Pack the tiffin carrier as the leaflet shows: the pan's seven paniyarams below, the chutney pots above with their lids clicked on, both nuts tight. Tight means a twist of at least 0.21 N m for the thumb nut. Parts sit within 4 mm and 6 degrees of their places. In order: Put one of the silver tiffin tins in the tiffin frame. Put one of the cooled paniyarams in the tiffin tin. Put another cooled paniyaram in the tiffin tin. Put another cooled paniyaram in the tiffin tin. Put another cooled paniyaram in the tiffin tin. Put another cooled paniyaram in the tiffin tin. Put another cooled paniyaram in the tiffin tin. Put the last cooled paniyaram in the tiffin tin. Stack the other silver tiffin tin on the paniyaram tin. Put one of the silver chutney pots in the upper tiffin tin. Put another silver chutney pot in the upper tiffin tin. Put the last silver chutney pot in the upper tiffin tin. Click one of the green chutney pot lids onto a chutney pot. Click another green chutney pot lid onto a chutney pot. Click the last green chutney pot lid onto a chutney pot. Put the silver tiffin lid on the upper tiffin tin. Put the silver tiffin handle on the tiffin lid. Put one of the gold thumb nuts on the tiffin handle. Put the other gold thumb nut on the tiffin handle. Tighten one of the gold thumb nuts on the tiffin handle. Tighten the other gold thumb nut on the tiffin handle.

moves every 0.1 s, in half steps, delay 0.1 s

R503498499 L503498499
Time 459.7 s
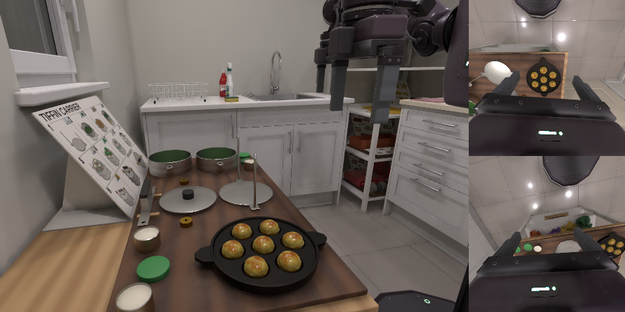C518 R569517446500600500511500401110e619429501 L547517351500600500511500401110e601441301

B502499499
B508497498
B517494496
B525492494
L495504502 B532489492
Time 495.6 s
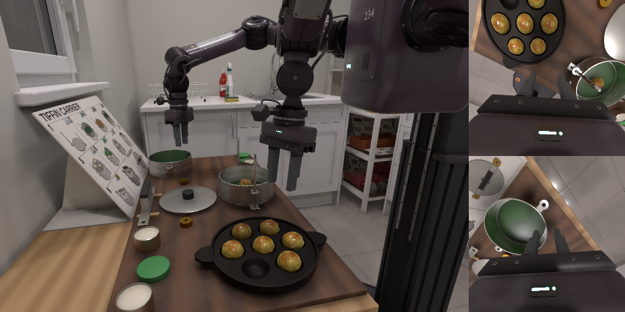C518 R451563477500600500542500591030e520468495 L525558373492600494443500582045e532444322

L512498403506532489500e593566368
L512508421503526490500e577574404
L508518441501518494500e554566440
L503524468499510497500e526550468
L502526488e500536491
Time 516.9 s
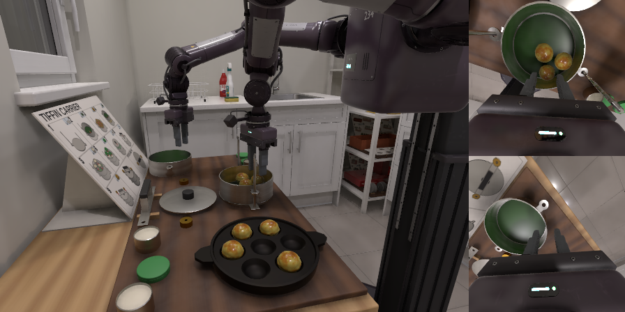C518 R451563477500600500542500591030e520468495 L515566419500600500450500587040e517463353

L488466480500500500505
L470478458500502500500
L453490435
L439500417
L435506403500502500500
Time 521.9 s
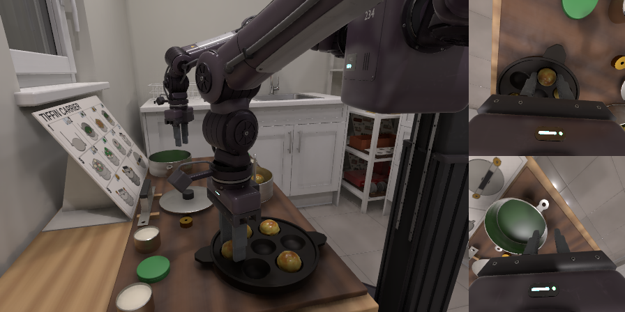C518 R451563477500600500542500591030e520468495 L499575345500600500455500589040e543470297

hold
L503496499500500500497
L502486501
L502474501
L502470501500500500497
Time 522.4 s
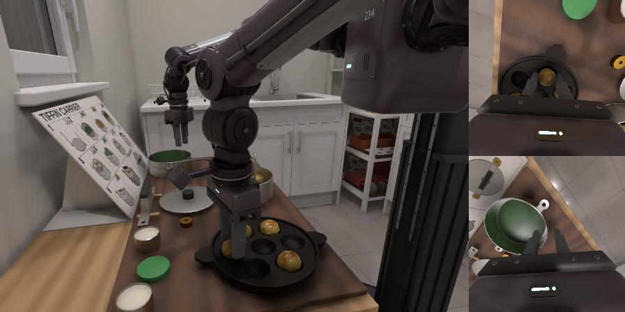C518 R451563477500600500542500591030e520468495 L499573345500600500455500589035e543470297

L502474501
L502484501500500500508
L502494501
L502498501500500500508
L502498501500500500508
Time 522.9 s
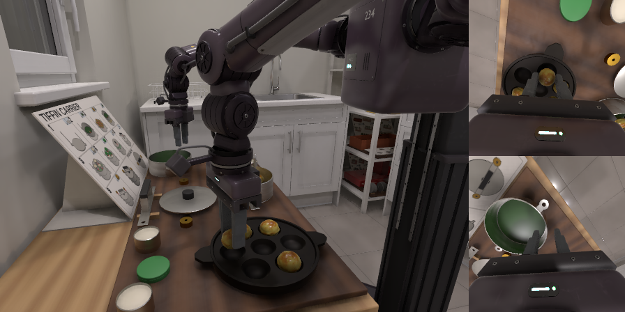C518 R451563477500600500542500591030e520468495 L499569345500600500455500589035e545468296

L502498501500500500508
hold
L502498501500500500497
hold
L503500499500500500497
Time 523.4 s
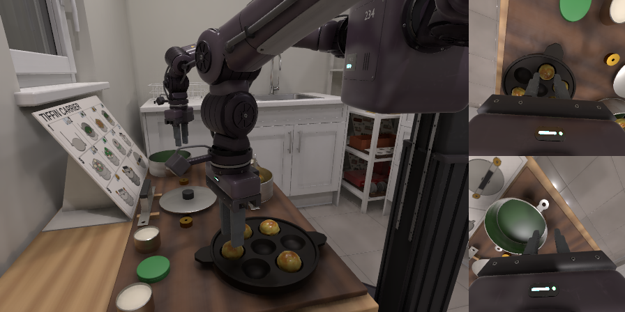C518 R451563477500600500542500591030e520468495 L499569345500600500455500589029e544468296

hold
hold
L502498501
L504498502500500500519
hold
L502498501
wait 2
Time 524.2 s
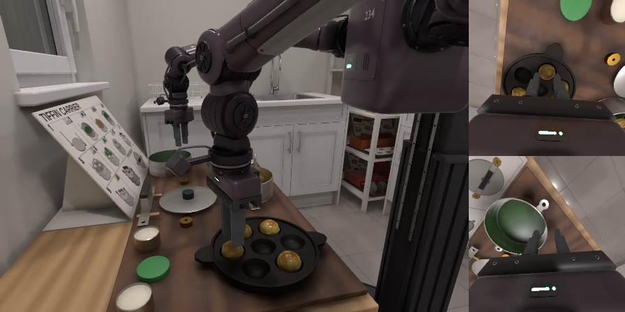C518 R451563477500600500542500591030e520468495 L499569345500600500455500589035e544468296

hold
L502506501
L503520499
L503526499
L500524500
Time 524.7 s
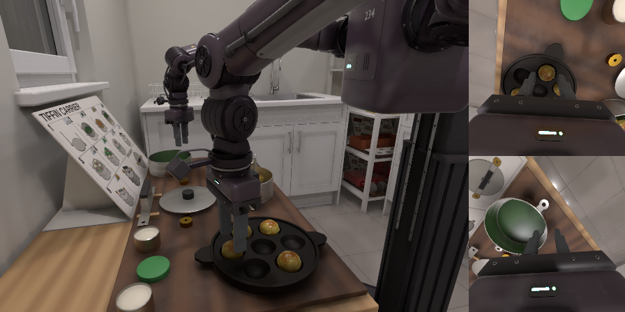C518 R451563477500600500542500591030e520468495 L499571345500600500455500589045e544469297

L502516501
L503506499
hold
hold
hold
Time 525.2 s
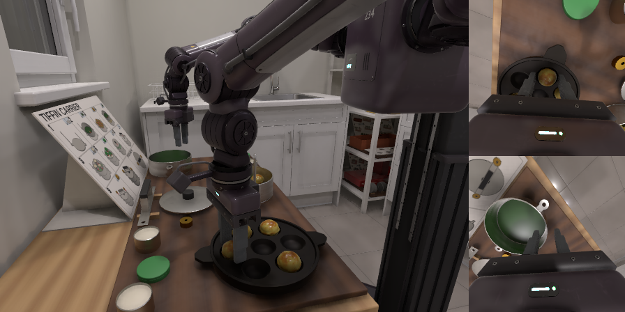C518 R451563477500600500542500591030e520468495 L499575345500600500455500589045e543470297

L502498501500500500497
L502498501500500500496
L502498501499500502508
hold
L502500501500500500497
hold
L502498501
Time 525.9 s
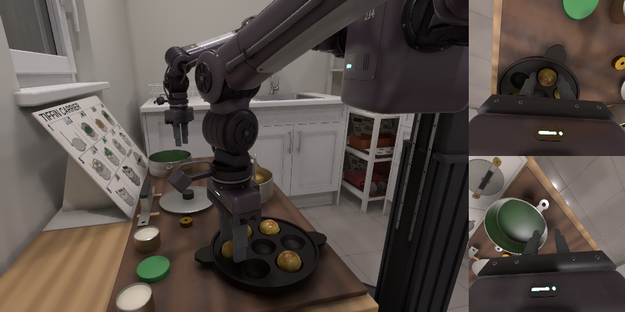C518 R451563477500600500542500591030e520468495 L499575345500600500455500589043e543470297

hold
L502498501500500500497
hold
hold
L503498499500500500497
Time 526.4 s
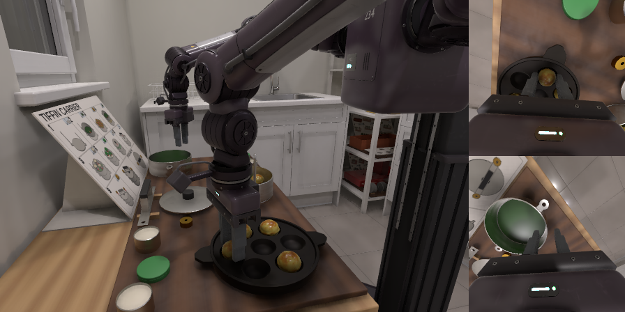C518 R451563477500600500542500591030e520468495 L499575345500600500455500589037e543470297

hold
hold
L502498501500500500497
hold
hold
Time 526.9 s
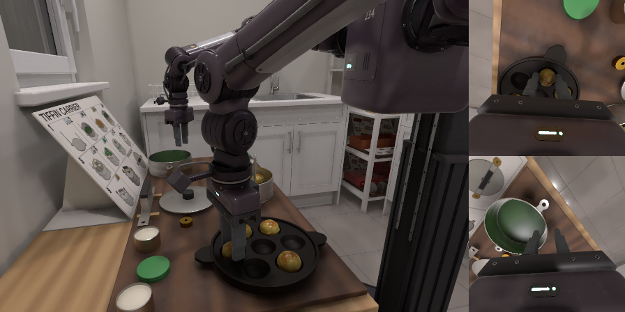C518 R451563477500600500542500591030e520468495 L499575345500600500455500589033e543470297

hold
L502498501499500502497
L502498501499500502496
L502498501500500500508
L502500501500500500508
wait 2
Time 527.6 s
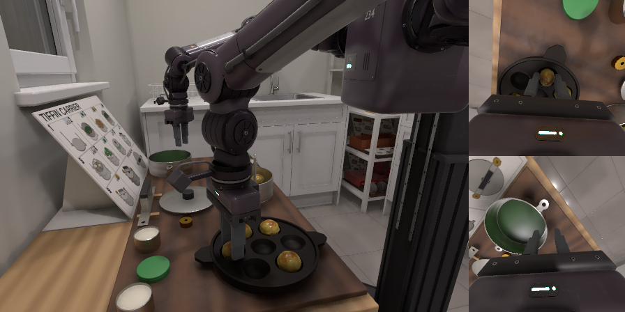C518 R451563477500600500542500591030e520468495 L499575345500600500455500589031e543470297

hold
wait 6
L504480502
L504460505500502500500
L512440515500508500500
L523432530500514500500e498470508
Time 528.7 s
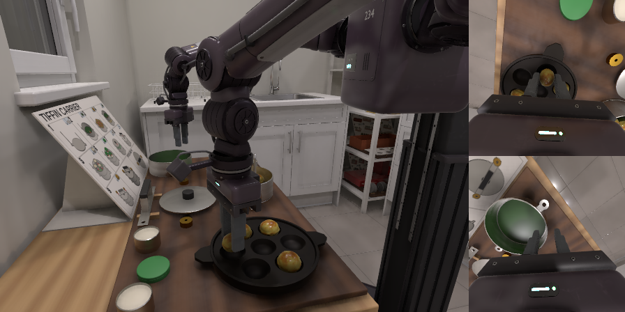C518 R451563477500600500542500591030e520468495 L499570346500600500456500590031e544469297

L535444554500524500500e486470518
L547462574501536498500e474476529
L556476588498544499500
L561484595500546500500
L564488598501548498500
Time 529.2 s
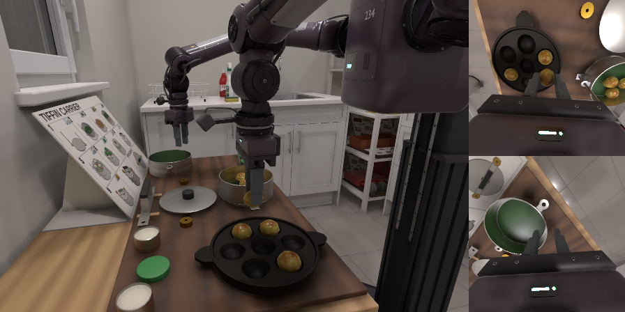C518 R451563477500600500542500591030e520468495 L509558362500600500481500598031e540462301

L558488600501548498500
L545488604500548500500e441480591
L525490608500548500500
L504490606501544498500
L488494597503538499500
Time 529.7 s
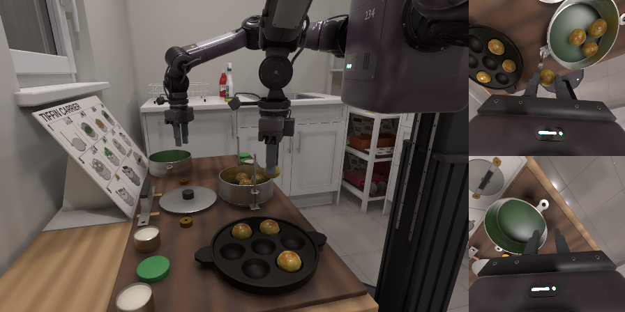C518 R451563477500600500542500591030e520468495 L521556390500600499527501596031e525457323

L485508573502528501500
L489522546502518501500
L496528521502508501500
L498530504
L501542498
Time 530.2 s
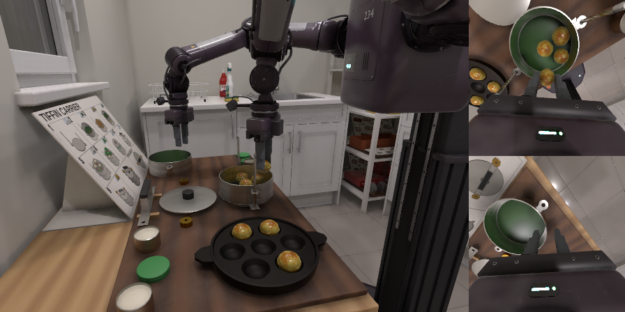C518 R451563477500600500542500591030e520468495 L518560408500600500549500587031e519460341

L504552497500500500500
L501546498
L501534498
L503518499e498506508
hold
